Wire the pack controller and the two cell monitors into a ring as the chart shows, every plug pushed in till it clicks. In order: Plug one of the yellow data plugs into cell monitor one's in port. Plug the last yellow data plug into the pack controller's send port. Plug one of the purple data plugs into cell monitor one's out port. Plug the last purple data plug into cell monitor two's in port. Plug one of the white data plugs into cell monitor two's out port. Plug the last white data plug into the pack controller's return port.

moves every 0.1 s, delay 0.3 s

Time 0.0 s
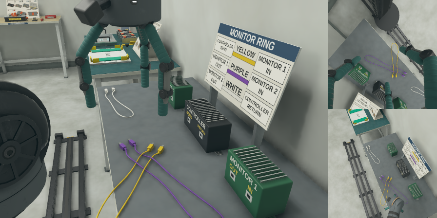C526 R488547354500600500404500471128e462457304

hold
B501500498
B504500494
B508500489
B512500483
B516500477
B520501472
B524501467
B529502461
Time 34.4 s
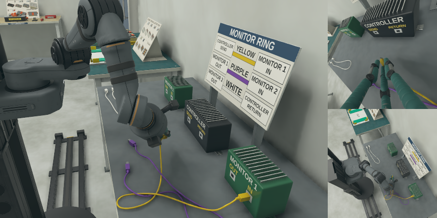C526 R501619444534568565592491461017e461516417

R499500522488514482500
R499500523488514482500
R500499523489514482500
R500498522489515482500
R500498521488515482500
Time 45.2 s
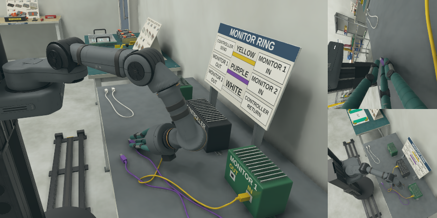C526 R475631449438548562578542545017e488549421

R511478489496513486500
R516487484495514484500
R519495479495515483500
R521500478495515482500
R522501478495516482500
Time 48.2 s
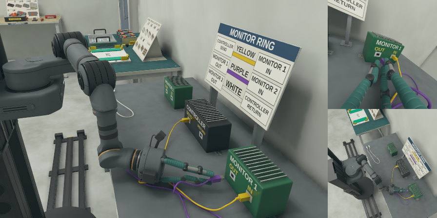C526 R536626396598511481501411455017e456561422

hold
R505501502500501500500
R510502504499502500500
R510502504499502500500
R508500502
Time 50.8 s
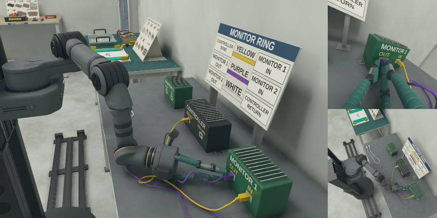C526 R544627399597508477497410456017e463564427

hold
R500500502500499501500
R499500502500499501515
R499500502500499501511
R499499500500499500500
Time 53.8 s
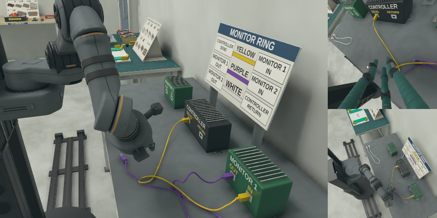C526 R484612411504573568600501493028e458518397

R473506505508484519500
R476512506507486517500
R481517507506488514500
R486519508505490512500
R491518507503492509500
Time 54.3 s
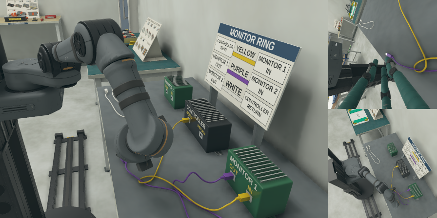C526 R469615414460557572591534523028e469533392

R496511504
R499504501500499501500
hold
R500500500
R501501501
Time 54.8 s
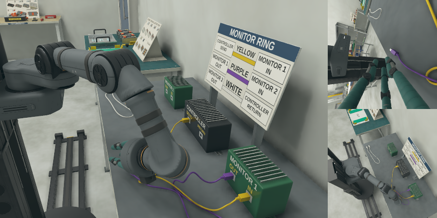C526 R464622416445547569582544536028e474546393

R505504508
R510508514
R512512517
R511515517
R507517512
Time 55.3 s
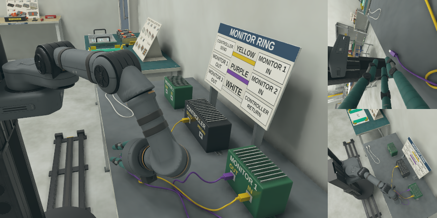C526 R466624419445547569582544536028e476548395

R503517506500500499500
R501511502
R500504500
hold
hold
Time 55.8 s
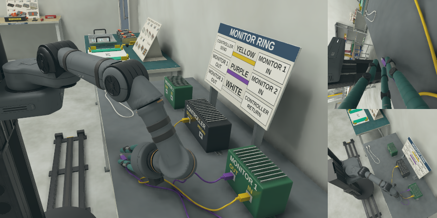C526 R470632425445547569582544536028e479555399

hold
R500500499500500500472
hold
R500500500
hold
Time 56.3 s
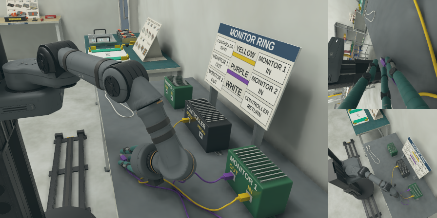C526 R469632425445547569582544536024e479555399

hold
hold
hold
hold
R501489500499502498500
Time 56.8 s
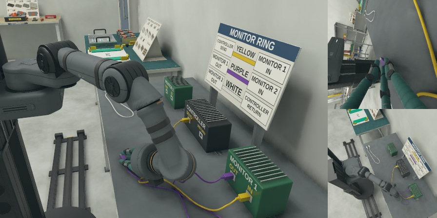C526 R469632425445547569582544536017e479555399

R501478500498504495500
R501470501497507491500
R501468502496510488500
R502472501494513485500
R502478501494515484500
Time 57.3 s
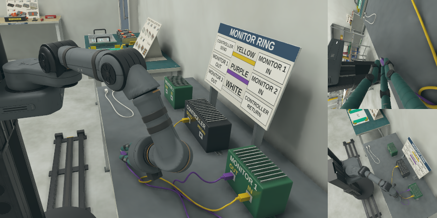C526 R470624425454553571588538529017e476540398

R503481500494515483500
R503482499494513484500
R503484498495511487500
R503487498496509490500
R502493498498505494500
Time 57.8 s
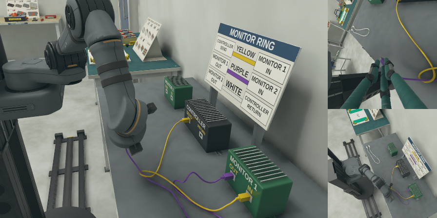C526 R471612425492571570600510501017e457513403

hold
hold
R500500500
B500506500
B500515500
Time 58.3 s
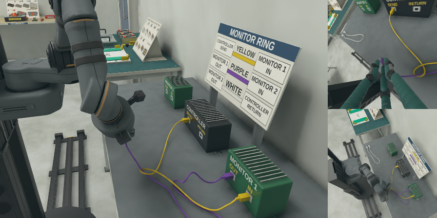C526 R472609425505573568600500492017e451507405

B500526500
B500536500
B500545500
B500553500
B500559499
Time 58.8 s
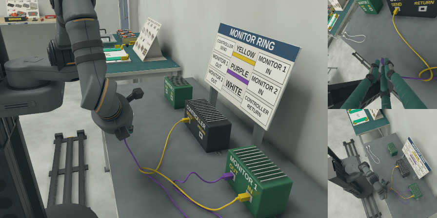C526 R468609437505573568600500492017e448507415

B500562499
B500564500
B500565500
B500565500
B500562500
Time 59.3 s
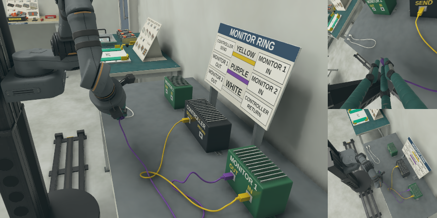C526 R459609466505573568600500492017e438507446

B500557500
B500550500
B500543500
B500534500
B500524500
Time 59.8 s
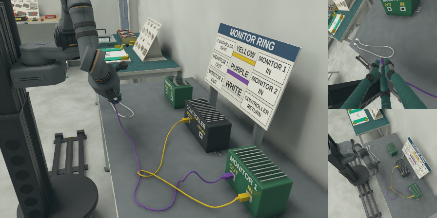C526 R450609497506573568600500492017e429507478

B500514500
R501500498
hold
hold
hold
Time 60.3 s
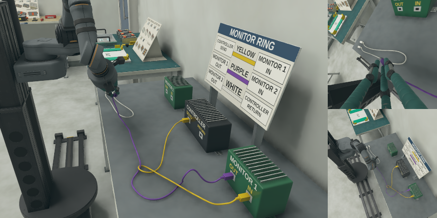C526 R446609509506573568600500492017e426507489

hold
hold
hold
R504501502499503497500
R508502506497506493500
